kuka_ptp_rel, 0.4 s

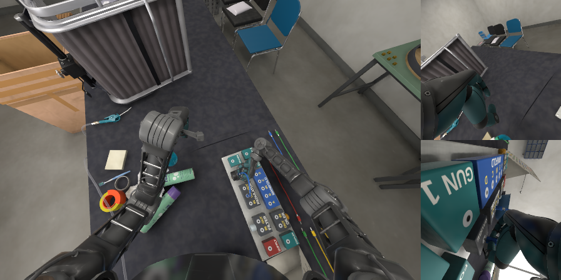R joints 25 28 -52 58 -85 103 -20, 322 -157 63, -21 82 -53, -97 -24 1, 2, tips 16 35 106, 19 58 109, 6 45 63, -11 43 55. L joints 20 1 -27 131 -7 -115 23, 450 91 419, 0 0 -100, -100 0 0, 11, tips 18 -28 106, 18 -65 107, 6 -43 75, -10 -41 66. Torso joints 507. Base. Head 0 69. Camera 216 0 895, 36 0 -93, 0 -100 0

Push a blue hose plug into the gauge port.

R: PTP_REL {A1 0.27, A2 -1.05, A3 -0.55, A4 -2.70, A5 -0.51, A6 -0.45, A7 -1.79}
R: GRIP(0.0)
L: PTP_REL {A1 -0.01, A2 -0.01, A3 -0.01, A4 0.07, A5 -0.01, A6 -0.08, A7 0.00}
L: GRIP(11.3)
